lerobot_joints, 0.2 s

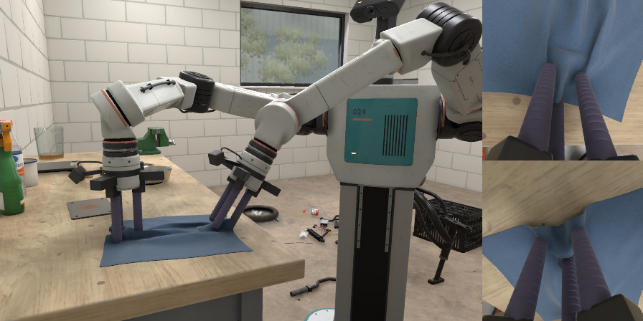R joints 110 49 61 66 -42 -100 68, 713 -454 13, 0 0 -100, -42 -91 0, 34. L joints 126 -16 50 79 -41 -33 59, 603 -298 19, 30 -42 -86, -46 -85 26, 30. Torso joints 660. Camera 1254 7 276, -92 -36 -17, -37 93 0
{"right_j1.pos": 110.3, "right_j2.pos": 49.3, "right_j3.pos": 60.8, "right_j4.pos": 66.0, "right_j5.pos": -42.1, "right_j6.pos": -99.9, "right_j7.pos": 67.7, "right_grip.pos": 29, "left_j1.pos": 126.0, "left_j2.pos": -15.9, "left_j3.pos": 50.5, "left_j4.pos": 78.5, "left_j5.pos": -41.1, "left_j6.pos": -33.3, "left_j7.pos": 58.6, "left_grip.pos": 25, "t1.pos": 660.2}

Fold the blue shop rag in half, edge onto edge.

{"right_j1.pos": 110.3, "right_j2.pos": 49.4, "right_j3.pos": 60.6, "right_j4.pos": 66.6, "right_j5.pos": -42.5, "right_j6.pos": -99.4, "right_j7.pos": 68.0, "right_grip.pos": 25, "left_j1.pos": 126.0, "left_j2.pos": -15.9, "left_j3.pos": 50.0, "left_j4.pos": 79.1, "left_j5.pos": -41.5, "left_j6.pos": -32.4, "left_j7.pos": 58.7, "left_grip.pos": 23, "t1.pos": 659.7}
